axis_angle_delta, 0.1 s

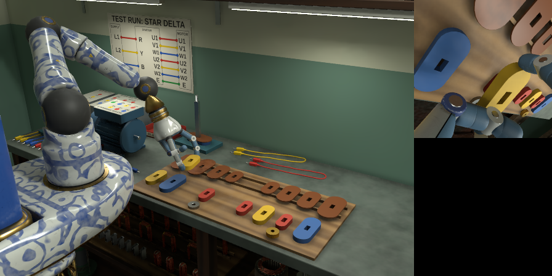R 408 -54 87, 8 -45 -89, 17 -87 46, 74, tips 0 28 100, 48 23 147, -48 24 147. Base. Camera -529 -857 693, 73 55 -39, 59 -81 -3

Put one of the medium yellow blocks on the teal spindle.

position: 2.4 1.4 2.4; rotation: -0.05 -0.03 1.00 9.0; gripper: 5.9; thumb: 0.0 0.0 0.0; index: -1.5 -0.4 -0.1; middle: 1.4 -0.3 -0.1
base: 0.0 0.0 0.0
